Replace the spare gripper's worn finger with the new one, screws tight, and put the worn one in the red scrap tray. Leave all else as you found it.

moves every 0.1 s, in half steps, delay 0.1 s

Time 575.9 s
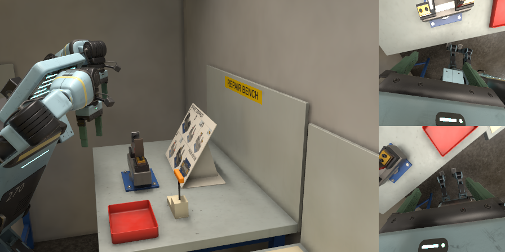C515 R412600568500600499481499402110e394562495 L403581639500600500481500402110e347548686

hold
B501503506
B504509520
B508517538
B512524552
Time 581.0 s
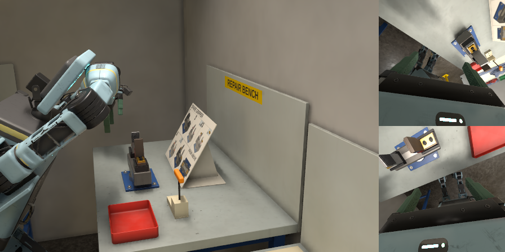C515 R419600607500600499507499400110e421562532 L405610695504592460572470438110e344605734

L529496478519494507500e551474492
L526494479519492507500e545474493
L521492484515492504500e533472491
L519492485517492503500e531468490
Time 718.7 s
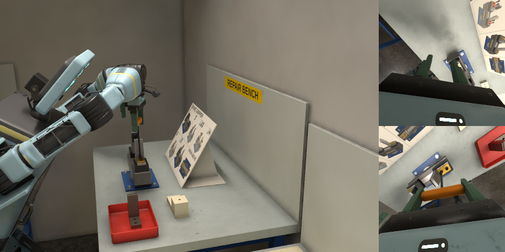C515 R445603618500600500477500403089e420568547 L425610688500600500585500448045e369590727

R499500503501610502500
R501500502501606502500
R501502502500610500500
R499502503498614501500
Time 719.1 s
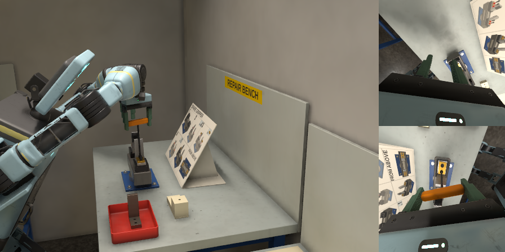C515 R445603618500600500412500453089e418565547 L425610688500600500585500448045e369590727

R499502503498616501500
R501502502500618500500e484478503
R501502502501620502500
R501502502501620502500
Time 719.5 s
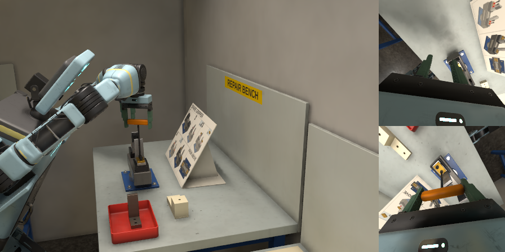C515 R445603618500600500407500537089e416561548 L425610688500600500585500448045e369590727

R501502502500618500500
R501502502500618500500e479480507
R501502502501612502500
R501502502501608502500
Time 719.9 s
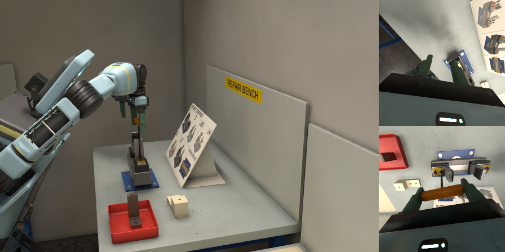C515 R446603618500600500471500596089e412557549 L425610688500600500585500448045e369591727

R500502500501604502500e493492503
R500502500501602502500e500498500
R502502499501604502500e502500499
R502502499501600502500e502500499
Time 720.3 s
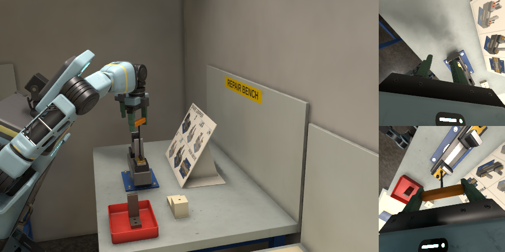C515 R446603618501600500539500592089e409555550 L425610688500600500585500448045e369591727

R500502500501598502500e505504498
R500502500500570500500
R500502500501528502500
R500502500501506502500
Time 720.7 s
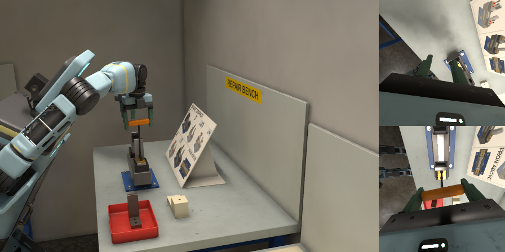C515 R446603618500600499592500539089e410555550 L425610688500600500585500448045e369591727

hold
hold
R500496500500492500500e509506496
R500488500500484500500e513512494
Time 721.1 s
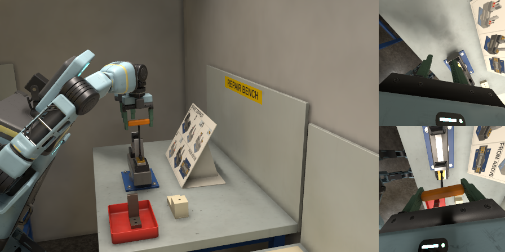C515 R446603618500600500593500536089e410555550 L425610688500600500585500448045e369591727

R501486497501452502500e518518492
R502492499501412502500
R501498502502390499500
R499500503501384497500
